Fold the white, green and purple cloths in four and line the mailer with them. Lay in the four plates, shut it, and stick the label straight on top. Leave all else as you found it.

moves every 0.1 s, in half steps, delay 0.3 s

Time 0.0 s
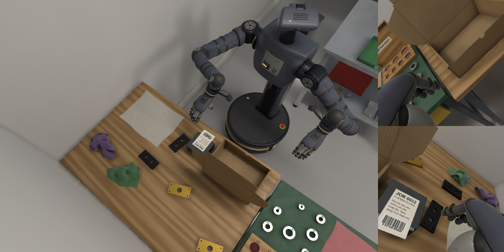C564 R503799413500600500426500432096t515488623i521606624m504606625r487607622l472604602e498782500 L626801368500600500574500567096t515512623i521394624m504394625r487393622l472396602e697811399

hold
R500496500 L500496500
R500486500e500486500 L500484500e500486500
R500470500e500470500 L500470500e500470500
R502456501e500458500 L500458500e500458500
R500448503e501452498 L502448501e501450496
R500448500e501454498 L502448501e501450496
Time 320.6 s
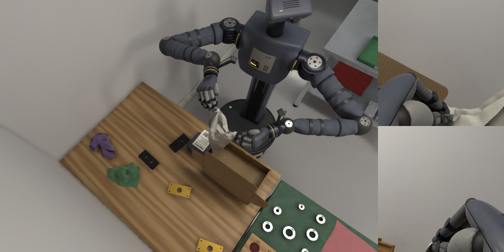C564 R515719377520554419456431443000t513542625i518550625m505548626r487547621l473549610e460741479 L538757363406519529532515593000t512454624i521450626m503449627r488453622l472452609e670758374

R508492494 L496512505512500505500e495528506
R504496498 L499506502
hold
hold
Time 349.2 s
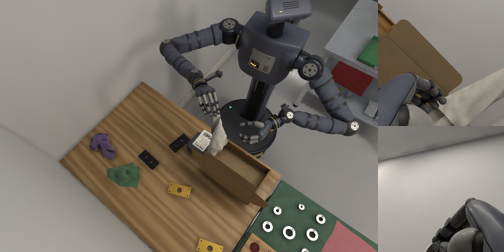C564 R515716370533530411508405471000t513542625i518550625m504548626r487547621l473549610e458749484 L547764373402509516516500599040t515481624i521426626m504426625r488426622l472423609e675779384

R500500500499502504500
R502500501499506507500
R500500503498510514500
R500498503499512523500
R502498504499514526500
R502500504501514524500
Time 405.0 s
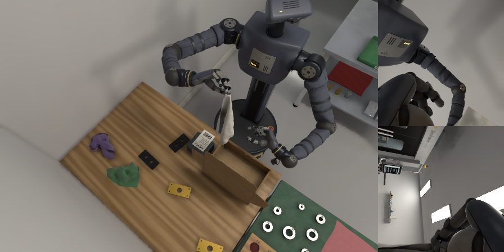C564 R524699382566517427567443548000t512543624i520548625m504549627r487547621l473549610e464742469 L559783377403478512487502401022t515479624i515428625m506456575r490460566l479461560e662803396

R503500497504502498500 L510500501529496496500
R503500497504500498500 L510502501532496496500
R501498496503500497500 L510500501532496496500
R504500495503500497500 L510500501531496497500
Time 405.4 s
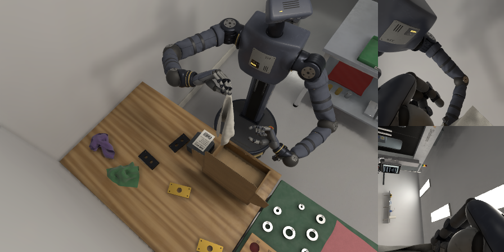C564 R525699381566517427566441546000t512543624i520548625m504549627r487547621l473549610e464742469 L561783377402480505491521403022t515479624i515428625m506456575r490460566l479461560e666804400

R504500495503502497500 L508502499530496499500
R505500497503502497500 L508502499530496499500
R503500497503500497500 L507500501531496500500
R503500497503500497500 L506500500531496500500
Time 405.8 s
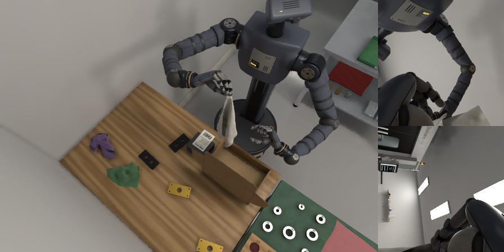C564 R526699380566518427565439545000t512543624i520548625m504549627r487547621l473549610e464742468 L563783377402482497494544410022t515479624i515428625m506456575r490460566l479461560e669805404

R504500495503500497500 L507502498531496500500
R504500495503500497500 L507502498531498500500
R504500495 L507502498530498502500
R504498495503502497500 L504502498530498502500
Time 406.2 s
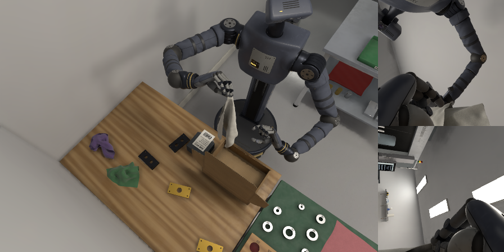C564 R527699379566518427564437543000t512543624i520548625m504549627r487547621l473549610e465743467 L565784376402485491497563423022t515479624i515428625m506456575r490460566l479461560e672807409

R503498497 L503504497531498500500
R503498497503500497500t504518493 L504504495533500501500
R503500497 L505504494531500503500
R503500497501502498500 L505504494531498503500
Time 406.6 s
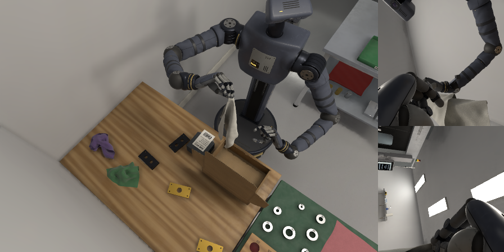C564 R527699378566518427563434542000t512543624i520548625m504549627r487547621l473549610e465743467 L566784375402487486498579439022t515479624i515428625m506456575r490460566l479461560e673808414

R503500497501502498500 L504504495534498503500
R503500497503500497500 L502504494534500503500
R503500497503500497500 L501504493533500504500
R501500496 L501504493533500504500
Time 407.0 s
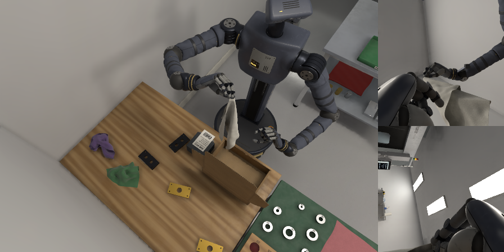C564 R528699377566518427562433540000t512543624i520548625m504549627r487547621l473549610e465743466 L567785374402490483497592460022t515479624i515428625m506456575r490460566l479461560e674810419

R503500497503500497500 L501504493533498504500
R503500497 L501506493533498504500
R503500497501502498500 L501506493532498506500
R503498497501502498500 L501506493530498507500
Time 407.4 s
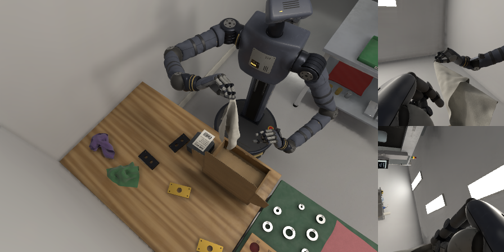C564 R528699376566517427561431539000t512543624i520548625m504549627r487547621l473549610e466743466 L567786372402492481495599485022t515479624i515428625m506456575r490460566l479461560e674812424

R503498497503500497500 L500506494528496508500
L498504496516498503500
hold
L501500498500500500500
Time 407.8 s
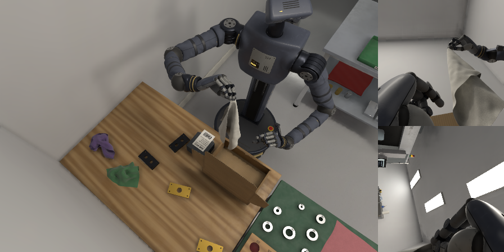C564 R529699375566517427560430538000t512543624i520548625m504549627r487547621l473549610e466744465 L567788370403493477491599508022t515479624i515428625m506456575r490460566l479461560e673814430

hold
R502500501
L499498502
R500500500 Le512490486
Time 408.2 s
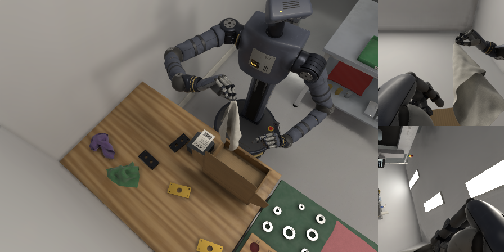C564 R529699375567517427559429538000t513543624i520548625m504549627r487547621l473549610e466744465 L567788370403493476490599513022t515479624i515428625m506456575r490460566l479461560e672814430

Le524478468
Le529470459
Le526468457
Le525466455
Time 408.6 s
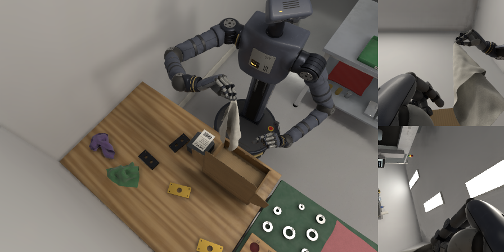C564 R529699375567517427559429538000t513543624i520548625m504549627r487547621l473549610e466744465 L567788370403493476490599513022t515479624i515428625m506456575r490460566l479461560e675812427

Le522464453
Le519462453
Le516462453
Le513462451
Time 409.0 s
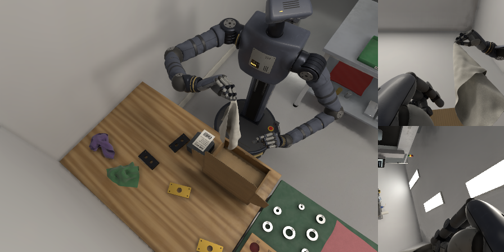C564 R529699375567517427559429538000t513543624i520548625m504549627r487547621l473549610e466744465 L567788370403493476490599513022t515479624i515428625m506456575r490460566l479461560e680805417

Le509462452
Le505460454
Le502460454
Le499464457
